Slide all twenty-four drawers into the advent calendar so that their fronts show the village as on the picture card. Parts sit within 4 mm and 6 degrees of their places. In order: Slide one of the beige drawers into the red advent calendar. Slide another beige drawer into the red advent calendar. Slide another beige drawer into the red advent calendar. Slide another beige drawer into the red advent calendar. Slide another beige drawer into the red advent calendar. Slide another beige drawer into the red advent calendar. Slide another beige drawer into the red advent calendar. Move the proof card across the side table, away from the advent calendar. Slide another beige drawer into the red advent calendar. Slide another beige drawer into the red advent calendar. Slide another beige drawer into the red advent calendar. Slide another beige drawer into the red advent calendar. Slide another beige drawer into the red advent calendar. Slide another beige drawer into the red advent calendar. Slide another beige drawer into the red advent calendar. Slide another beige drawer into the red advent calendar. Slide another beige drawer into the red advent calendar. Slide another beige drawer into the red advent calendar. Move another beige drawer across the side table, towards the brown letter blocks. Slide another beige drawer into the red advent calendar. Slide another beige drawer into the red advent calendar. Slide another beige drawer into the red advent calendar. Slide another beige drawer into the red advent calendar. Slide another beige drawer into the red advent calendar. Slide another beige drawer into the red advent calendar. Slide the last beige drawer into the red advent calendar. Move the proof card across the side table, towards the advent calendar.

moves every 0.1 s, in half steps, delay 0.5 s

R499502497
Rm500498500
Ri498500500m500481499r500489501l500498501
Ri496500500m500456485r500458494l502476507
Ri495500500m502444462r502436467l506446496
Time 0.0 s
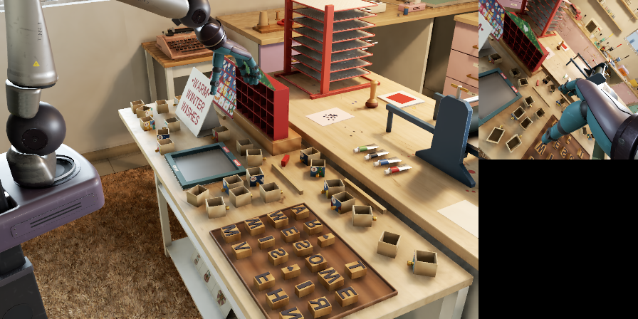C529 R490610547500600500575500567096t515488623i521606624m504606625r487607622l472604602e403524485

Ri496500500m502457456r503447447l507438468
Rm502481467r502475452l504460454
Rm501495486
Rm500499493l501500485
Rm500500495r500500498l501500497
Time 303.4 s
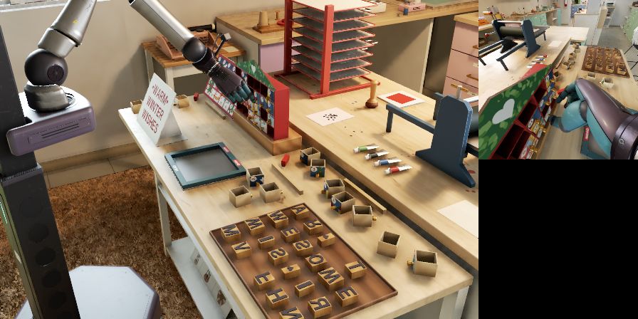C529 R499651631553579529547501412017t515524625i515570625m506543574r490540566l479539560e398549631

R430508606499498502500t500494500i500506500
R428510607t500499500i500501500
R426516606498498504500t500495500i500504500
R427520604t500498500i500501500
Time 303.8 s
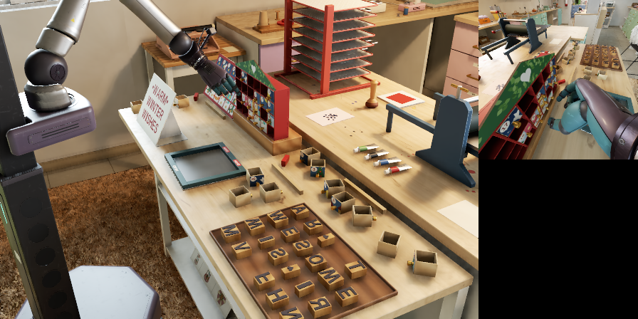C529 R486650647553580529547501412025t515519625i515575626m506543574r490540566l479539560e391547633

R428524602t500496500i500503500e472520533
R428526598t500498500
R428528598499500502500i500502500
R430532599499498502500t500499500i500502500
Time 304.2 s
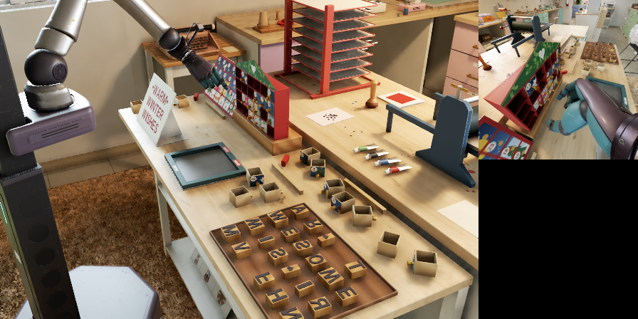C529 R474652665552581529548501412032t514515625i515579626m506543574r490540566l479539560e386548638

R430534601499498502500t501499500
R430534601499498502500
R430532597e476544544
R430534594499498502500
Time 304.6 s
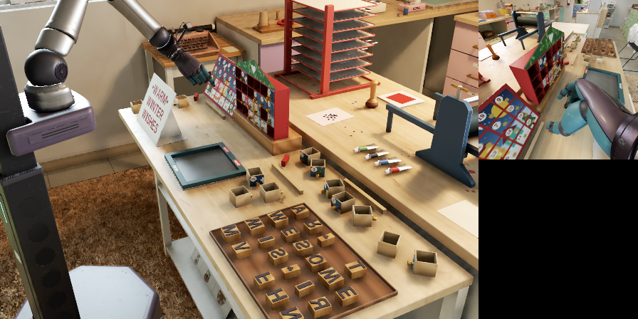C529 R462656683551581529549500413036t514511625i515582626m506543574r490540566l479539560e382554645

R432536589
R438538583
R443538572
R449540564
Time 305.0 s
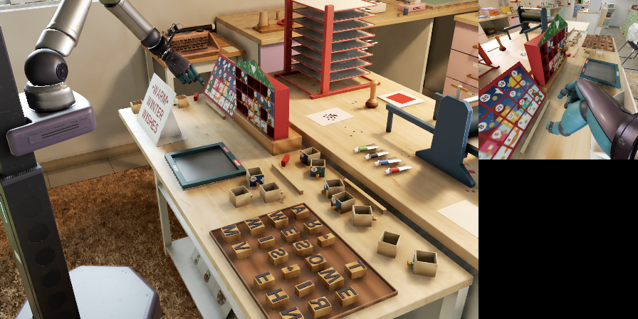C529 R450661700550582528549500413038t515511625i515583626m506543574r490540566l479539560e379562653

R453542548499498502500
R456546529e478536520
R461546511
R466546501
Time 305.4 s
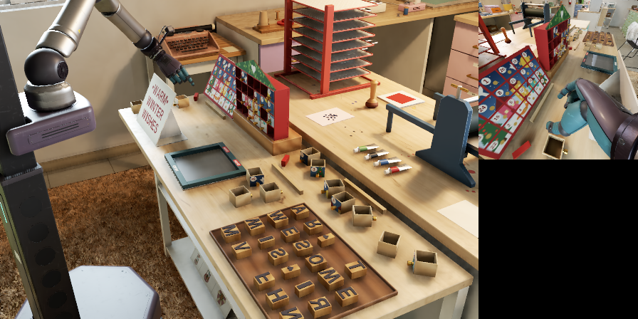C529 R440667715549583528550500413038t515511625i515583626m506543574r490540566l479539560e376572661

R476538494
R481534493
R490522493
R494512495
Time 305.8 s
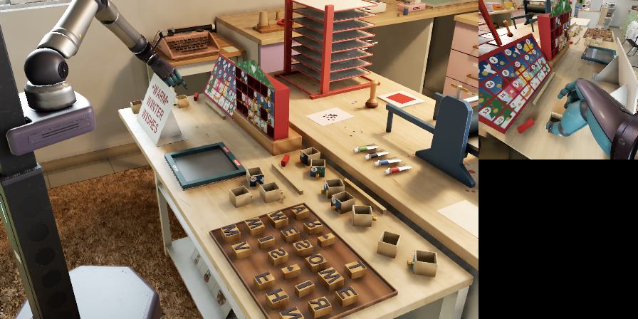C529 R432675722548583528550500413038t515511625i515583626m506543574r490540566l479539560e373580665

hold
hold
hold
hold
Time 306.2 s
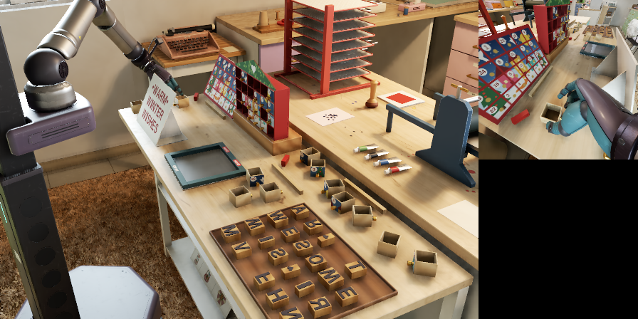C529 R428680722548583528550500414038t515511625i515583626m506543574r490540566l479539560e371583667

hold
R501500498
R501498498
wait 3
R502514496
R502528496
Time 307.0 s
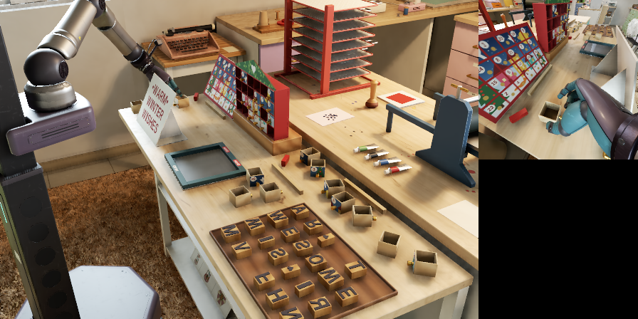C529 R428681722548583528550500414038t515511625i515583626m506543574r490540566l479539560e371583667

R502538496503502499500
R502540496
R501534498
R501528498500500500500
R501516498
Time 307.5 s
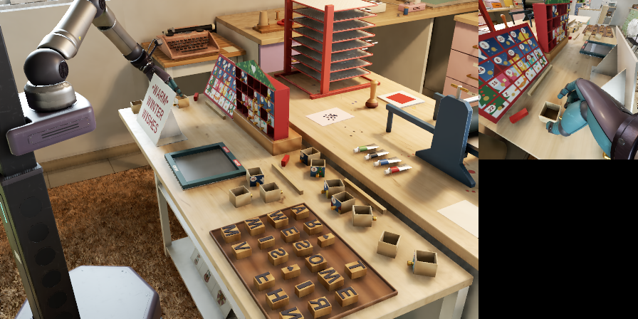C529 R428682721548583528550500414038t515511625i515583626m506543574r490540566l479539560e371585667

hold
hold
hold
Rt500504500i500495500
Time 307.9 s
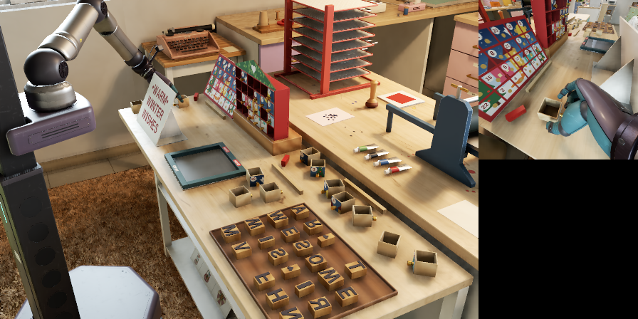C529 R429688721549583528550500413038t515511625i515583626m506543574r490540566l479539560e372589668

hold
Rt500504500
Rt500504500i500495500
Ri500494500
Rt500504500i500494500
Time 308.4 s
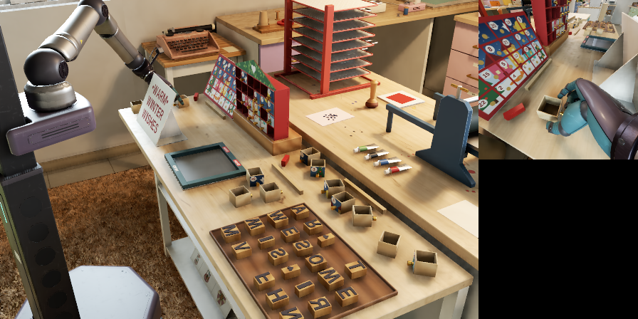C529 R429689721549583528550500413038t515511625i515583626m506543574r490540566l479539560e372590668

Rt500504500i500494500
Rt500500499i500498500
Rt500504499i501494499r500500499l500500499
Rt500509499i501490498m500500497r500500497l500500498
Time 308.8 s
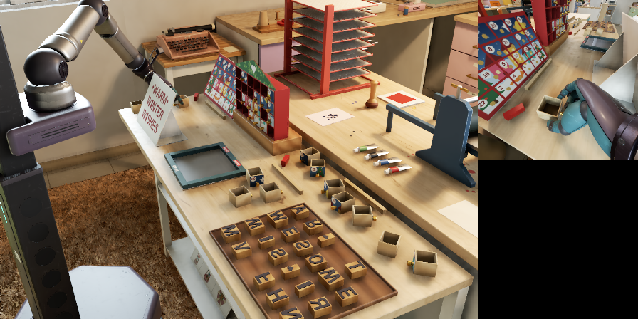C529 R429689721549583528550500413030t515516625i515577626m506543574r490540566l479539560e372590668

Rt501513498i502488497l500500497
Ri501489498m500500497r500500497
Rt501513498i501488498m500500497r500500497l501501497
Rm500500497r500500497
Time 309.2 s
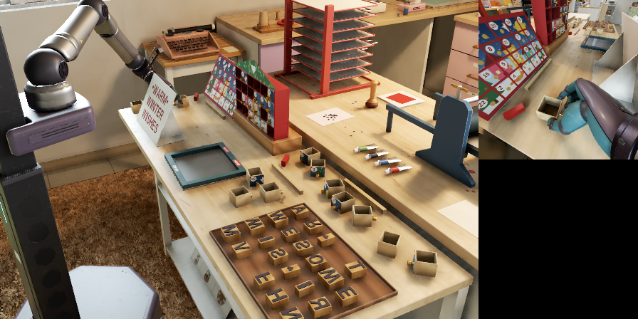C529 R429689721549583528550500413027t515517624i515573626m506543574r490540566l479539560e372590668

Rm500500497r500500497l501501498
Rm500500497r500500497l500500498
hold
R503496499m500500497r500501497l500500498
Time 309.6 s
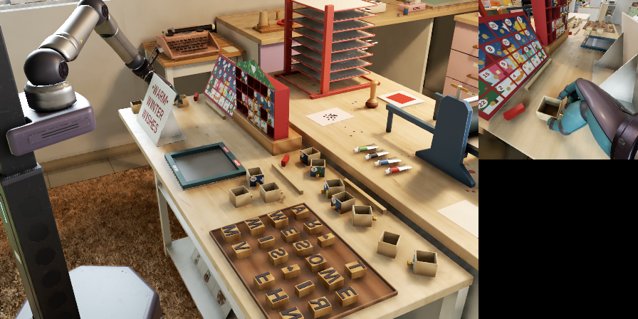C529 R429689721549583528550500413025t515518624i515572625m506543570r490540562l479539556e372590668

R507486499
R514472503
R522460505m500501498r500501499l500501499e503468490
R531454500
R541450494
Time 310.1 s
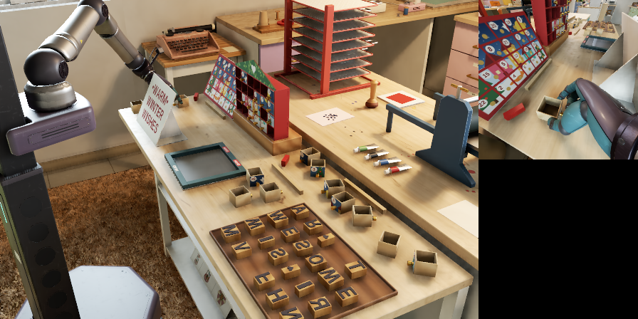C529 R429689721549583528550500413025t515518624i515572626m507543566r490540559l479540553e372590668

R552450477501502498500m500501499r499501499l500501499
R562454457
R569460439
R570464428500502500500
